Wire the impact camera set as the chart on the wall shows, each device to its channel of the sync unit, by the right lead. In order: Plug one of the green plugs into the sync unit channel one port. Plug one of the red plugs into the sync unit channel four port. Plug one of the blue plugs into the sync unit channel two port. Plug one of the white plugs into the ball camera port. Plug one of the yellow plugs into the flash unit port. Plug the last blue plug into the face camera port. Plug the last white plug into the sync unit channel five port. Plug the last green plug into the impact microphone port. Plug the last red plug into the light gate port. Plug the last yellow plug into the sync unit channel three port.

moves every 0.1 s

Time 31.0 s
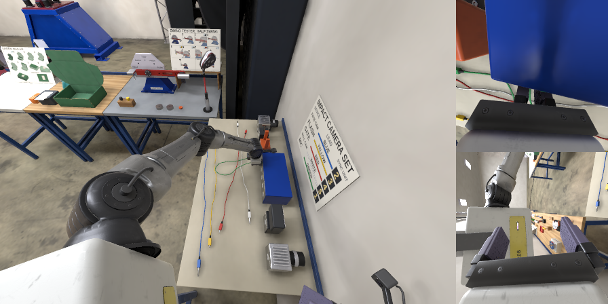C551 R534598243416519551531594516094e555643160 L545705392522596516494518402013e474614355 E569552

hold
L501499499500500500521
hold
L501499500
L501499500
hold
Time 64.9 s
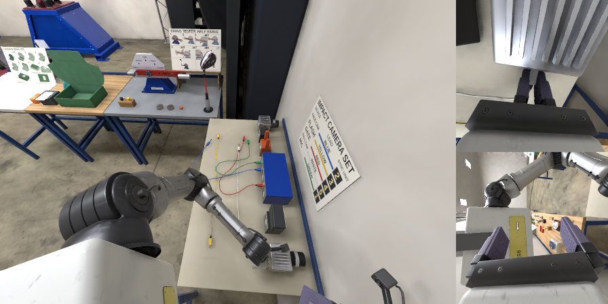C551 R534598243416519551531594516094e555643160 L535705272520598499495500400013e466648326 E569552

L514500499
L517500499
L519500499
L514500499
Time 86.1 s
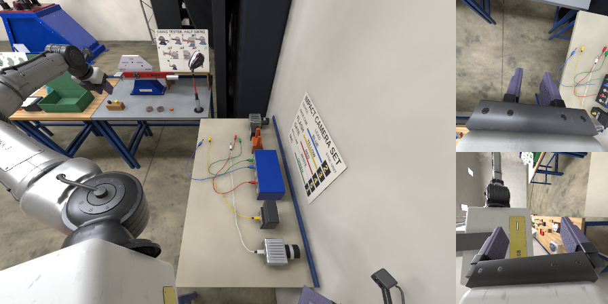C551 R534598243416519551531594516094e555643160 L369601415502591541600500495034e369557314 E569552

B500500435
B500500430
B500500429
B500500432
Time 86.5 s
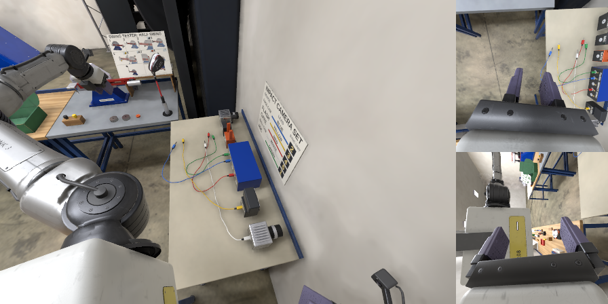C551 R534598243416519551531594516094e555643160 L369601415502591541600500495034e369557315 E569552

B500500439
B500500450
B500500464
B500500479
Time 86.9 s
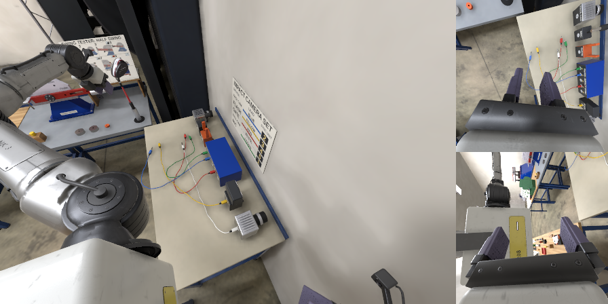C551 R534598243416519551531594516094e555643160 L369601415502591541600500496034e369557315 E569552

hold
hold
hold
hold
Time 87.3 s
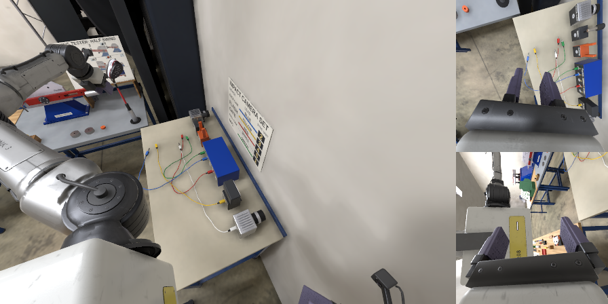C551 R534598243416519551531594516094e555643160 L369601415502591541600500496034e369557314 E569552

hold
hold
R500502500 L500502500
R500506500e500506500 L500506500e500506500
R500510500e501510500 L500510500e500510500
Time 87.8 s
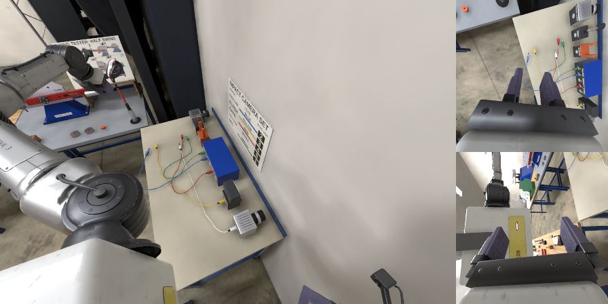C551 R534598243416519551531594516094e555643160 L369602415502591541600500496034e369557314 E569552

R500512500e501513501 L500512500e500513500
R500514500e500515500 L500514500e500515500
R500519500e500519500 L500518500e500518500
R500522500e500522500 L500522500e500521500
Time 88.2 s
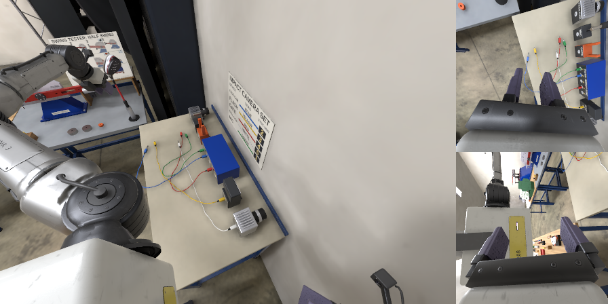C551 R534598243416519551531594516094e555643160 L369601415502591541600500496034e369557314 E569552

R500524500e499523499 L500524500e500523500
R500526500e497523498 L500527500e500524500
R500524500e498522499 L500524500e500522500
R500522500e500521500 L500521500e500521500
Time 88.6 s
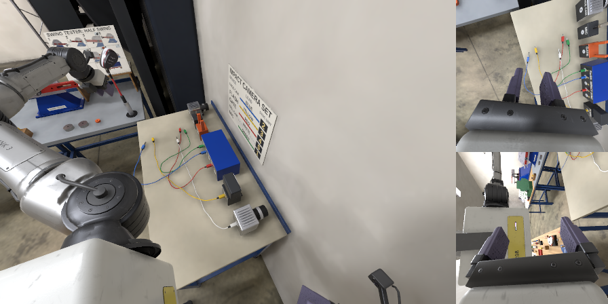C551 R534600243416519551531594516094e554644160 L369603415502591541600500495034e368558315 E569552

R500521500e500521500 L500521500e500522500
R500520500e501520500 L500520500e500521500
R500520500e501520500 L500520500e500520500
R500520500e500521500 L500521500e500521500
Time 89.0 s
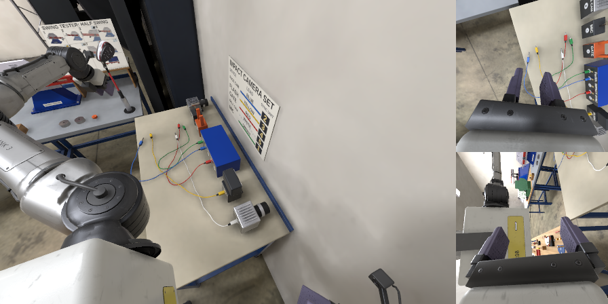C551 R534600243416519551531594516094e554644160 L369603415502591541600500496034e368558315 E569552

R500521500e499521500 L500522500e500521500
R500521500e500520500 L500520500e500520500
R500520500e501520500 L500519500e500520500
R500521500e500521500 L500521500e500521500
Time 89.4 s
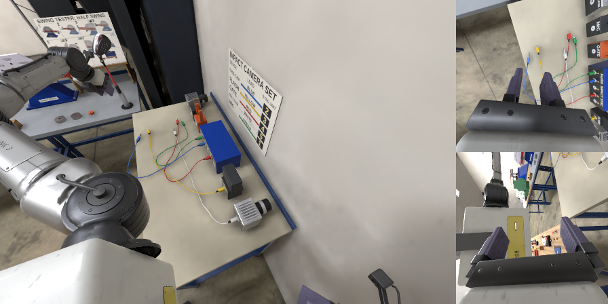C551 R534600243416519551531594516094e554644160 L369603415502591541600500495034e368558315 E569552

R500520500e500521500 L500521500e500521500
R500520500e500521500 L500520500e500520500
R500521500e500521500 L500521500e500521500
R500521500e500521500 L500521500e500521500
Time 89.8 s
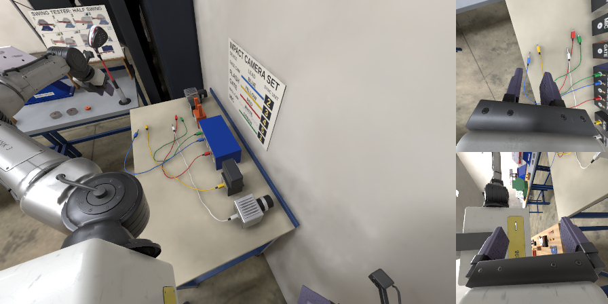C551 R534600243416519551531594516094e554644160 L369603415502591541600500495034e368558314 E569552

R500520500e500521500 L500520500e500521500
R500520500e500520500 L500519500e500520500
R500520500e500520500 L500520500e500520500
R500520500e500520500 L500520500e500520500
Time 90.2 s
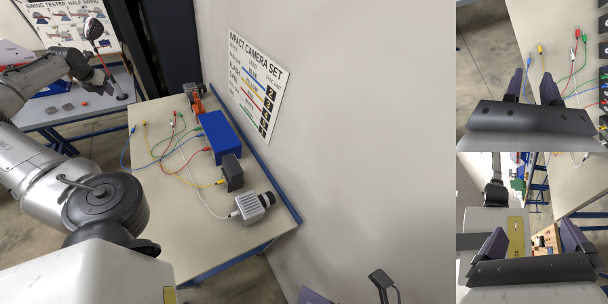C551 R534600243416519551531594516094e554644160 L369603415502591541600500495034e368558314 E569552

R500519500e501520500 L500520500e500520500
R500521500e500521500 L500521500e500521500
R500521500e500521500 L500520500e500521500
R500521500e500521500 L500521500e500521500
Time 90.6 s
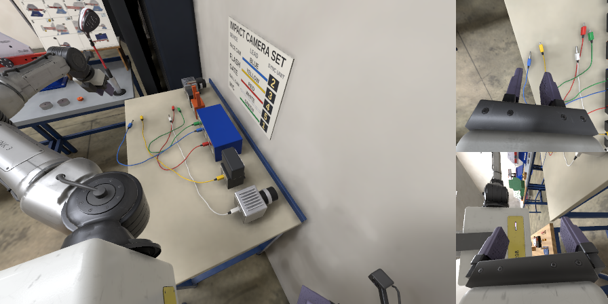C551 R534600243416519551531594516094e554644160 L369603415502591541600500495034e368558314 E569552

R500521500e500521500 L500522500e500521500
R500522500e500521500 L500522500e500521500
R500521500e500521500 L500521500e500521500
R500521500e500521500 L500521500e500521500
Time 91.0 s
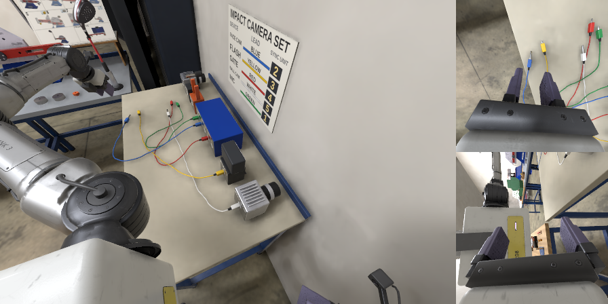C551 R534600243416519551531594516094e554644160 L369603415502591541600500495034e368558314 E569552

R500520500e500521500 L500520500e500521500
R500521500e500521500 L500521500e500521500
R500521500e500521500 L500521500e500521500
R500521500e500521500 L500521500e500521500
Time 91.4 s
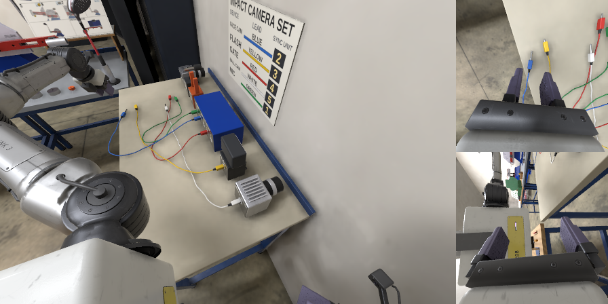C551 R534600243416519551531594516094e554644160 L369603415502591541600500495034e368558314 E569552

R500520500e500520500 L500520500e500520500
R500519500e501519500 L500519500e500519500
R500520500e500520500 L500520500e500520500
R500520500e500520500 L500520500e500520500
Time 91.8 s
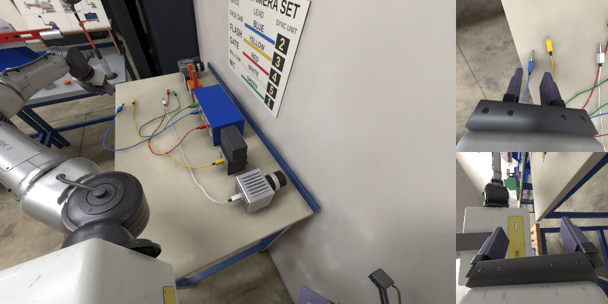C551 R534600243416519551531594516094e554644160 L369603415502591541600500495034e368558314 E569552

R500518500e501519501 L500518500e500519500
R500515500e503518502 L500515500e500518500
R500511500e503515502 L500511500e500515500
R500508500e501510501 L500508500e500509500
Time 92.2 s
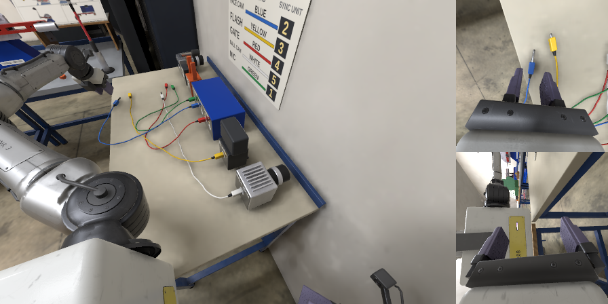C551 R534598243416519551531594516094e555643160 L369601415502591541600500495034e369557314 E569552

R500505500e500505500 L500505500e500504500
hold
hold
hold
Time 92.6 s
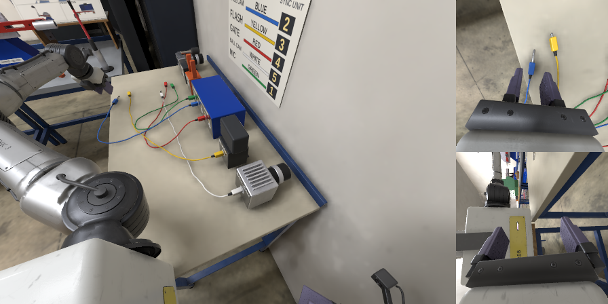C551 R534598243416519551531594516094e555643160 L369601415502591541600500496034e369557314 E569552

L501512501500499500500
L501523501
L502526501500499500500
L501524500500498500500
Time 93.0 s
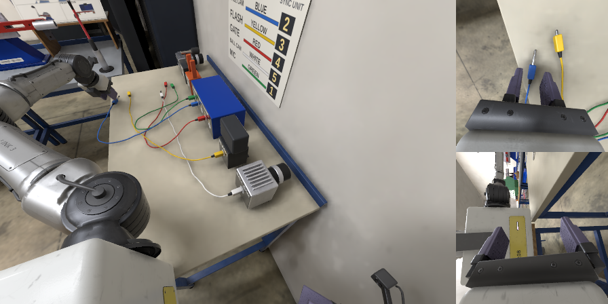C551 R534598243416519551531594516094e555643160 L370610415501591541600500497034e368560315 E569552

L500520500
L500516500
L500509500
hold
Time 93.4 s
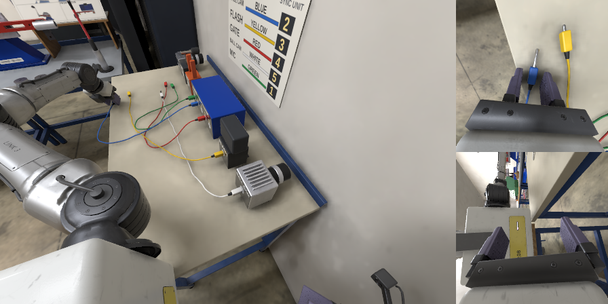C551 R534598243416519551531594516094e555643160 L370615415501591541600500498034e368563315 E569552

hold
L500500500500500500466
hold
hold
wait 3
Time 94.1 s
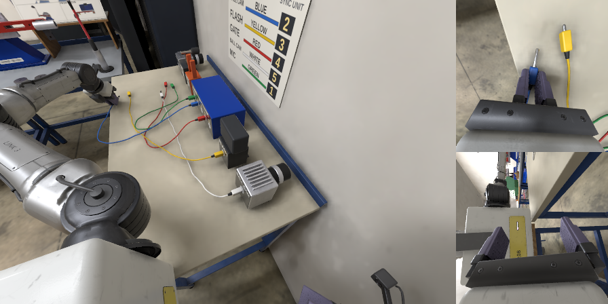C551 R534598243416519551531594516094e555643160 L370615415501591541600500498014e368563315 E569552

hold
hold
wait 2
L499486501500504504500
L500473502500507507500
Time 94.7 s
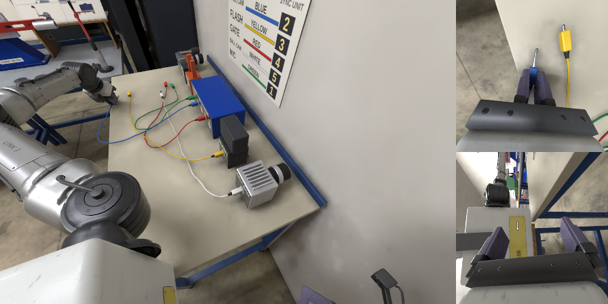C551 R534598243416519551531594516094e555643160 L369613416500591541600502496013e368561316 E569552

L505471508501510510500
L511477516503512511500
L517486523504513512500
L520492527505513512500
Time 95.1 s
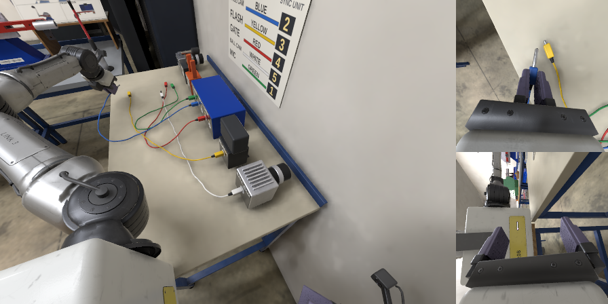C551 R534598243416519551531594516094e555643160 L374603422493589545596518480013e372556320 E569552

L520495529505513512500
L520495529505513512500
R500500500 L520495528505513512500
L521495528506513512500
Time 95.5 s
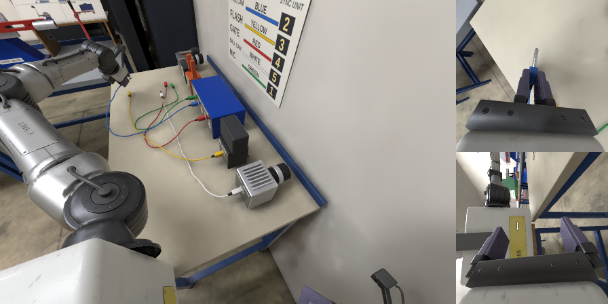C551 R534598243416519551531594516094e555643160 L382601434487584553586537463013e378555329 E569552

L521496529507513512500
L521497529507513511500
L521498529507513511500
L521498529508513511500
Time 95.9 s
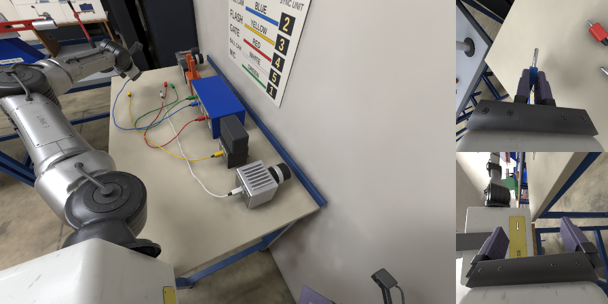C551 R534598243416519551531594516094e555643160 L391600447484576564569554452013e384556337 E569552

L522499529509513510500
L522500529509512509500
L521501529509512509500
L521501529510513509500
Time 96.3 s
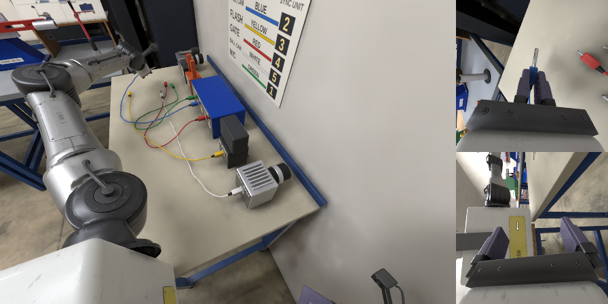C551 R534598243416519551531594516094e555643160 L401600459488564575551569449013e392559345 E569552

L520501529510513509500
L521502529510513508500
L521502529510513508500
L521503528510513508500
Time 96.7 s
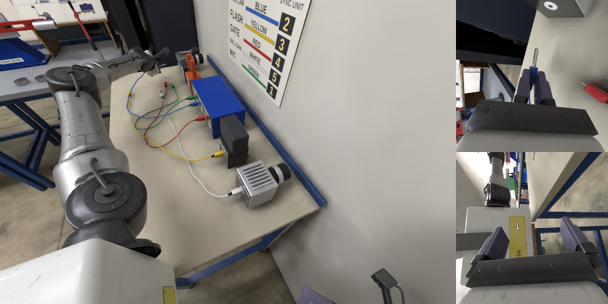C551 R534598243416519551531594516094e555643160 L410600472496552586531582452013e401564352 E569552

L518510527509511507500
L516515525508509505500
L514512519506506503500
L512507513504503501500
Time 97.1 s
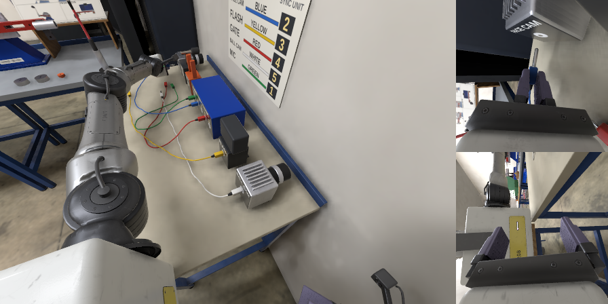C551 R534598243416519551531594516094e555643160 L418605482505541591518589458013e413571360 E569552

L507504507
hold
hold
L500500500
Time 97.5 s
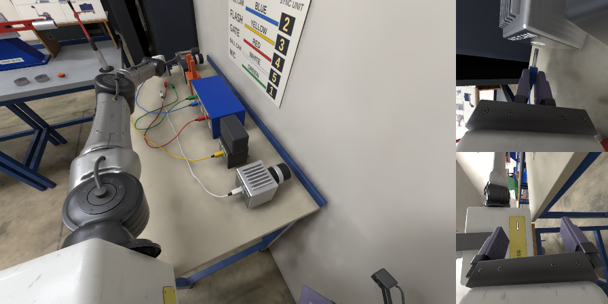C551 R534598243416519551531594516094e555643160 L420606484506540591517590460013e417573361 E569552

hold
L503500501
L506499502500501501500
L507499503
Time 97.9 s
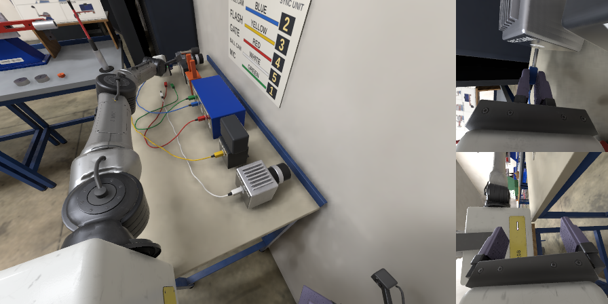C551 R534598243416519551531594516094e555643160 L421606484506540591516590459013e418573362 E569552

L506500503
L506500503
L507500503
L505500502
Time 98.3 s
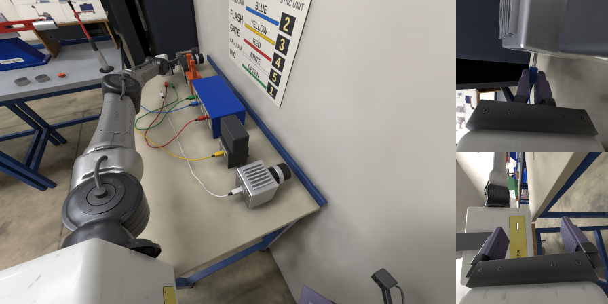C551 R534598243416519551531594516094e555643160 L423606486506540591516590459013e421574363 E569552

hold
hold
L506500502
L510500503
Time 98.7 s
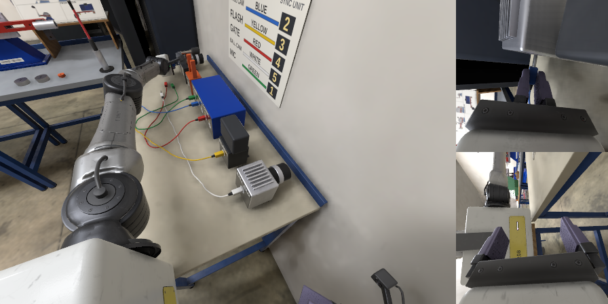C551 R534598243416519551531594516094e555643160 L424606486506540591516590459013e422574363 E569552

L513500505
L514500505
L515500506
L518500507
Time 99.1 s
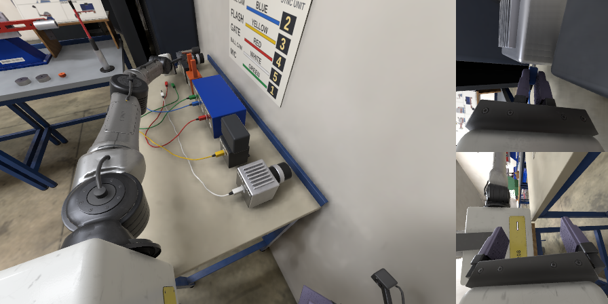C551 R534598243416519551531594516094e555643161 L427606487506540591516590459013e426574365 E569552

L517500506
L512500504
hold
hold
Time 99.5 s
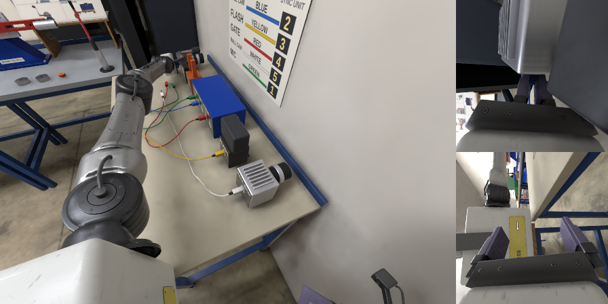C551 R534598243416519551531594516094e555643161 L429606488505540591516590459013e429575365 E569552

L504500501
L499500499
L499500498
hold
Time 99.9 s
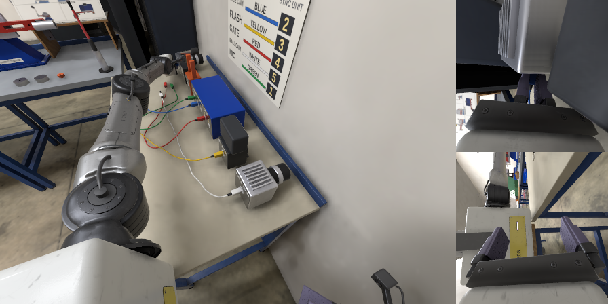C551 R534598243416519551531594516094e555643160 L428606487506540591516590459013e426575364 E569552

hold
hold
L501500499500500500521
L501500499
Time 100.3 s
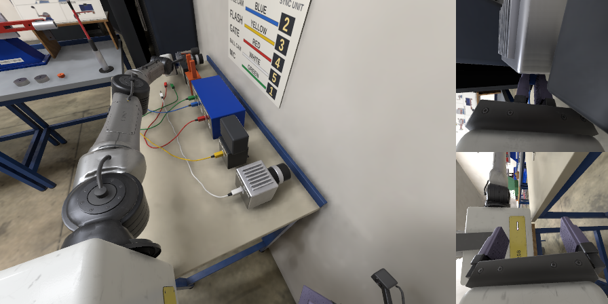C551 R534598243416519551531594516094e555643160 L428606487505540591516590460013e426575364 E569552

L501500499
hold
hold
hold
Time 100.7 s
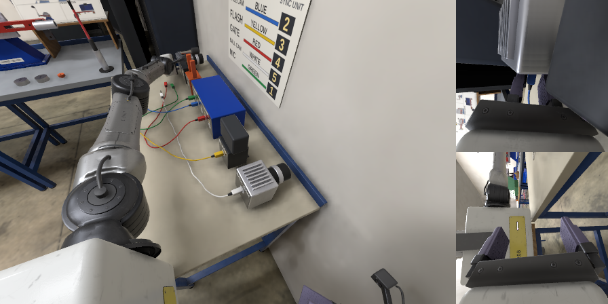C551 R534598243416519551531594516094e555643160 L428606487506540591516590459031e426575364 E569552

hold
hold
hold
hold
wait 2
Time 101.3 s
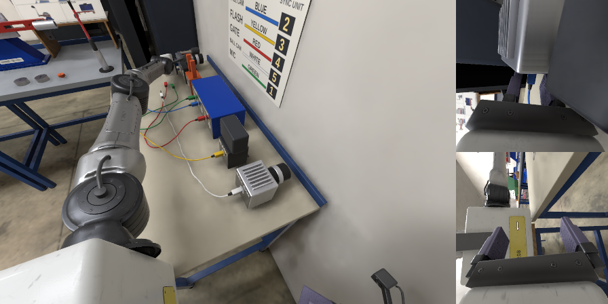C551 R534598243416519551531594516094e555643160 L428606487506540591516590459034e426575364 E569552

L498499496499499499500
L496496492498498499500
L495494490498497499500
L495493490498497499500
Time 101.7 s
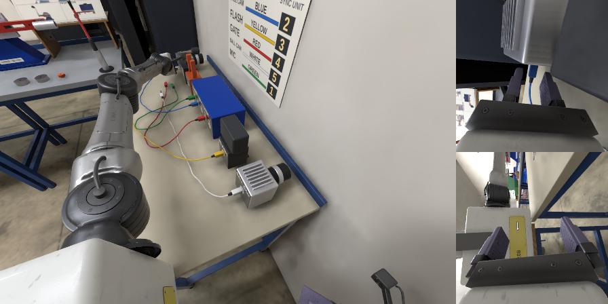C551 R534598243416519551531594516094e555643160 L427604484503542590519589458034e419572362 E569552

L495493491498497500500
L495493489497495499500
L495493483495491497500
L493492477493486495500
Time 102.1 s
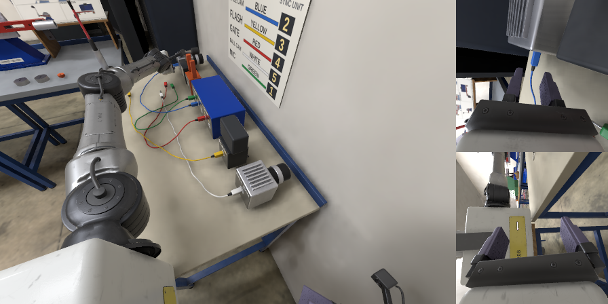C551 R534598243416519551531594516094e555643160 L424601478495548588526585455034e411570359 E569552

L494493477492484494500
L496497480491484493500e491500496
L499499482491484493500e496501497
L499499482491484493500e498501499
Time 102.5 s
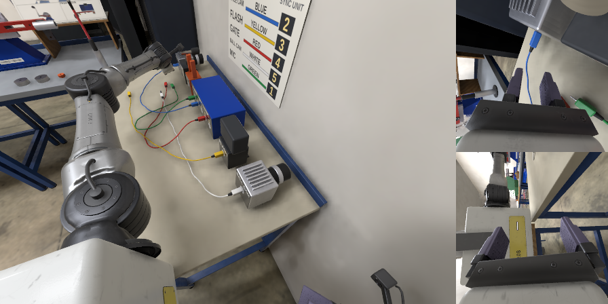C551 R534598243416519551531594516094e555643160 L423599469480559578545576454034e405569356 E569552

L498499481491484493500
L498500481491484493500
L498500481492484492500
L499500481492485492500
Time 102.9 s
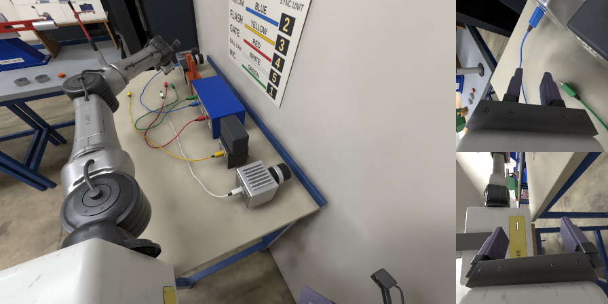C551 R534598243416519551531594516094e555643160 L422599461470571564564565459034e405569355 E569552

L499499481492485492500
L500500481493484491500
L500500480493484491500
L500500480494484491500
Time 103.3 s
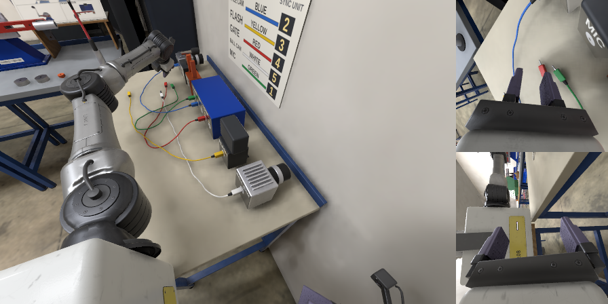C551 R534598243416519551531594516094e555643160 L421599452467581549580551470034e404568355 E569552

L500500481495484490500
L500500481495484490500
L500500481495484490500
L500500482496484490500
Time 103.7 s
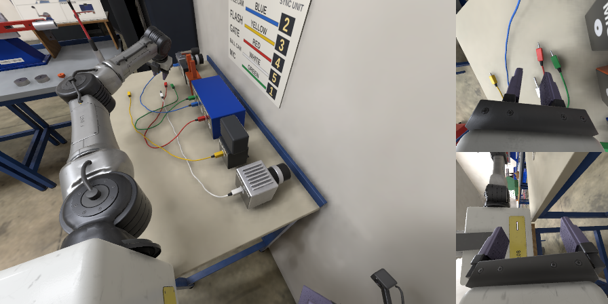C551 R534598243416519551531594516094e555643160 L421598444469588535592537488034e402568354 E569552

L500500482497484490500
L500501481498485489500
L500501481498485489500
L500501482498484489500
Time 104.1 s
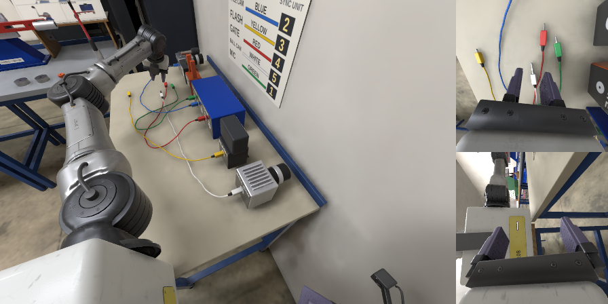C551 R534598243416519551531594516094e555643160 L421599436477594526597521509034e398569351 E569552

L501500482498484489500e490506493
L501500482498484489500e489507492
L501502483498485490500e490506492
L501505486499486490500e491508492
